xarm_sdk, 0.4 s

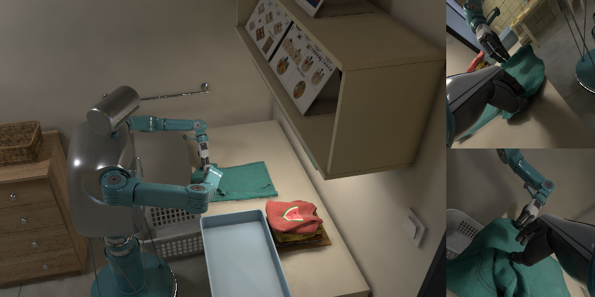R 470 67 60, 3 26 -97, 8 96 26, 28, tips 15 25 124, 21 68 126, 4 69 126. L 475 230 14, 1 -11 -99, -7 99 -11, 1, tips 16 -41 122, 20 -56 124, 4 -57 124. Base. Camera 270 -1426 1378, 15 79 -60, 98 -21 -3
right.set_servo_cartesian([469.7, 67.2, 59.8, 164.9, 0.2, 175.0])
right.set_gripper_position(252)
right.move_thumb(15.0, 25.3, 124.4)
right.move_index(20.9, 68.5, 125.6)
right.move_middle(4.2, 68.9, 125.6)
left.set_servo_cartesian([474.8, 229.7, 13.8, -173.8, 0.1, -175.8])
left.set_gripper_position(10)
left.move_thumb(15.7, -40.8, 122.1)
left.move_index(20.5, -56.4, 124.2)
left.move_middle(3.8, -57.3, 123.9)
base.move(0.0, 0.0, 0.0)

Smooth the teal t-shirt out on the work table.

right.set_servo_cartesian([474.6, 58.1, 79.1, 166.2, -0.1, 173.5])
right.set_gripper_position(305)
right.move_thumb(15.0, 22.6, 124.3)
right.move_index(21.0, 71.8, 125.6)
right.move_middle(4.2, 71.3, 125.6)
left.set_servo_cartesian([474.7, 229.7, 11.8, -173.8, 0.0, -175.8])
left.set_gripper_position(0)
left.move_thumb(17.0, -50.2, 118.3)
left.move_index(20.1, -48.6, 121.4)
left.move_middle(4.0, -53.8, 122.5)
base.move(0.0, -0.1, 0.0)
